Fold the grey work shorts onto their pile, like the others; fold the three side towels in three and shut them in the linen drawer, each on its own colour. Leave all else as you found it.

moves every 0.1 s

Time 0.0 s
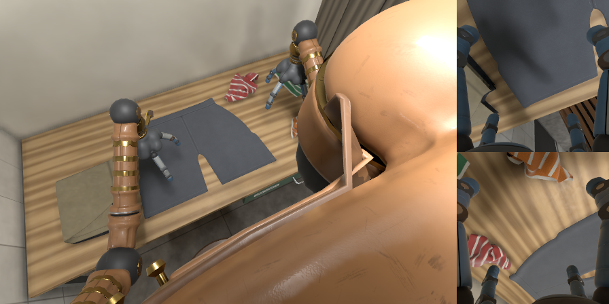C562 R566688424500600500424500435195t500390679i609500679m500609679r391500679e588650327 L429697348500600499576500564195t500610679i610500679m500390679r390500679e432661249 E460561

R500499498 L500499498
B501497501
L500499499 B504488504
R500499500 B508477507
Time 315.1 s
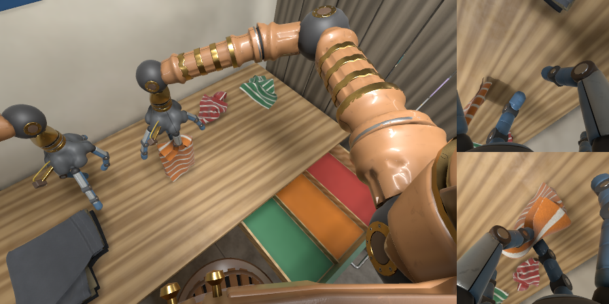C557 R455664367500600500444500583002t500490678i615500677m500511677r384500676e557568368 L385673339507600506411509455044t500532679i646500657m500469679r354500657e334556254 E485557

R526485506500499500500
R528486505500498500500
R529488504500498499500e523489499
R529489504
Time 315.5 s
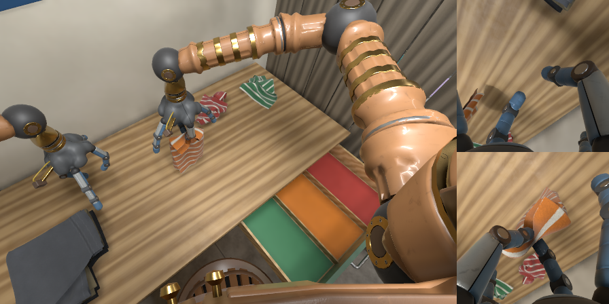C557 R466658369500600500442500581002t500490678i615500677m500511677r384500676e568564367 L385673339507600506411508455044t500532679i646500657m500469679r354500657e333556254 E485557

R530491506500499500500
R531494506499498500500
R532496506e525496496
R531498505500499499500e523495495
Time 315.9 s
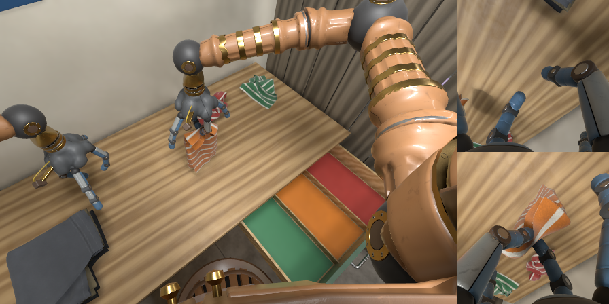C557 R480656372500600499440500580002t500490678i615500677m500511677r384500676e582562365 L385674339507600506411509455044t500532679i646500657m500469679r354500657e333557254 E485557

R532499504e524497494
R533500504e529499492
R532498505e527498492
R531499503e524499492
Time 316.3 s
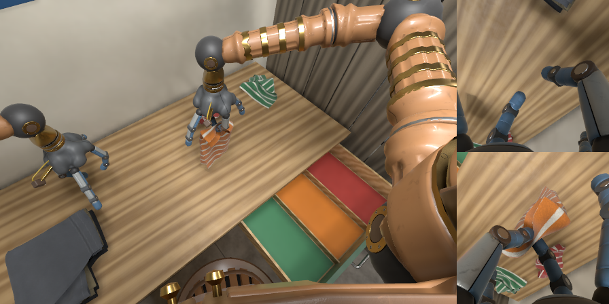C558 R494655374500600500440500580002t500490678i615500677m500511677r384500676e594560361 L385673339507600506411508455044t500532679i646500657m500469679r354500657e333556254 E485557

R531500503e525498491
R532501503e527500489
R532499503e525498489
R531500501e523498489
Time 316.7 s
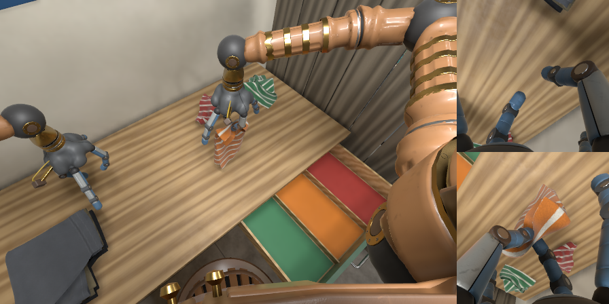C558 R507656376500600500440500580002t500490678i615500677m500511677r384500677e607559356 L385673339507600506411508455044t500532679i646500657m500469679r354500657e333556254 E485557

R530500500e524497488
R531501498e524500487
R531498500e524497486
R531499501e523497486
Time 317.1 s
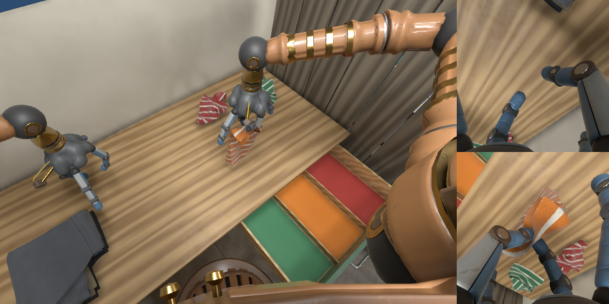C557 R521656376500600500440500580002t500490678i615500677m500511677r384500676e618557350 L384673339506600506411508455044t500532679i646500657m500469679r354500657e333556254 E485557

R531500499e521498486
R531500498e521497485
R531500497e522498483
R531499497e522497482
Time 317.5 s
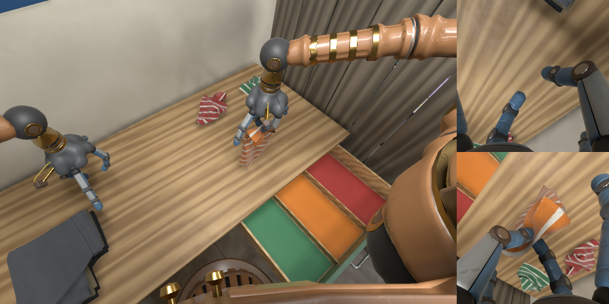C557 R534656376500600500440500580002t500490678i615500677m500511677r384500676e628556342 L384674339506600506411508455044t500532679i646500657m500469679r354500657e333557254 E485557

R526499497e516498486
R518498497e510498491
R509499498e504499497
hold
